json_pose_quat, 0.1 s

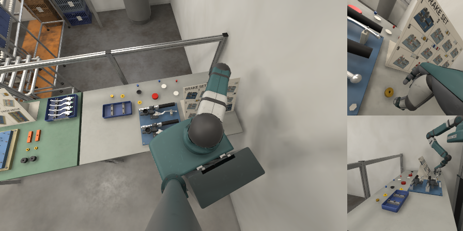R 198 -119 63, -5 5 -100, 70 -71 -7, 25, tips 15 19 124, 15 75 125, 6 44 74. Base. Head -25 68. Camera -8 149 1069, 34 -16 -93, -42 -91 0
{"arm": {"position": [0.198, -0.119, 0.063], "rotation": [0.031, -0.925, -0.379, 0.013], "gripper": 0.025, "thumb": [0.015, 0.019, 0.124], "index": [0.015, 0.075, 0.125], "middle": [0.006, 0.044, 0.074]}, "base": [0.000, 0.000, 0.000], "head": [-0.437, 1.188]}

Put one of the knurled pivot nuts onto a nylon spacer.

{"arm": {"position": [0.201, -0.113, 0.053], "rotation": [0.031, -0.918, -0.395, 0.014], "thumb": [0.015, 0.019, 0.125]}}
